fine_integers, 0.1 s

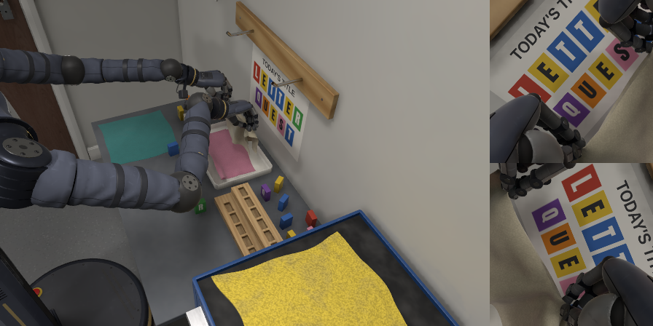R 715 -114 190, 35 -34 -87, 93 26 27, 0, tips 18 48 121, 21 60 126, 5 41 122, -13 47 122, -27 49 110. L 753 58 183, 42 -10 -90, -78 47 -42, 0, tips 14 -45 124, 23 -51 126, 7 -53 127, -13 -47 122, -28 -49 109. Base. Camera 74 -828 1011, 46 52 -72, 77 -63 4
71490,-11442,19047,16481,20471,-654,0,1838,4757,12130,2072,5966,12618,507,4052,12185,-1281,4724,12197,-2710,4925,10960,75311,5825,18293,-14018,24043,-4346,0,1407,-4511,12355,2283,-5071,12584,667,-5286,12704,-1260,-4699,12182,-2754,-4920,10938,0,0,0

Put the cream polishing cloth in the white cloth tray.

74155,-12233,17695,15850,19993,-1466,0,2124,7782,10170,1959,3331,11414,490,3518,11830,-1281,4719,12197,-2701,4923,10960,77970,5227,17111,-13781,23628,-4837,0,2127,-8347,9928,1809,-2496,11162,481,-3741,11849,-1260,-4695,12183,-2749,-4916,10938,-2,0,0
